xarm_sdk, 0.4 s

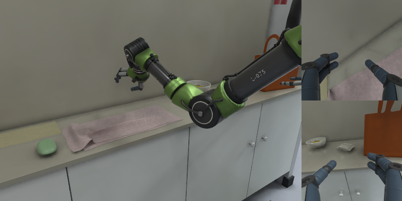R 480 -430 112, 97 0 -24, 0 -100 0, 72, tips 0 -45 145, 12 44 147, -12 44 147. L 795 344 153, 82 12 -56, -33 -70 -63, 62, tips 0 40 145, 12 -39 147, -12 -38 146. Camera -109 766 436, 80 -49 -35, -53 -85 -1
right.set_servo_cartesian([479.7, -430.0, 112.3, -179.6, -76.2, -0.4])
right.set_gripper_position(483)
right.move_thumb(0.0, -44.8, 145.1)
right.move_index(11.5, 43.7, 146.6)
right.move_middle(-11.5, 44.2, 146.7)
left.set_servo_cartesian([795.2, 343.5, 152.7, -131.4, -32.7, -56.5])
left.set_gripper_position(416)
left.move_thumb(0.0, 40.1, 145.3)
left.move_index(11.5, -39.0, 146.6)
left.move_middle(-11.5, -38.4, 146.3)

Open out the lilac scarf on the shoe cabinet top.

right.set_servo_cartesian([479.6, -430.1, 112.3, -179.5, -76.2, -0.5])
right.move_thumb(0.0, -45.0, 145.1)
right.move_index(11.5, 43.5, 146.7)
right.move_middle(-11.5, 43.9, 146.8)
left.set_servo_cartesian([755.3, 262.7, 121.2, -166.6, -28.7, -16.2])
left.set_gripper_position(420)
left.move_thumb(0.0, 39.7, 145.1)
left.move_index(11.5, -39.8, 146.4)
left.move_middle(-11.5, -38.5, 146.1)
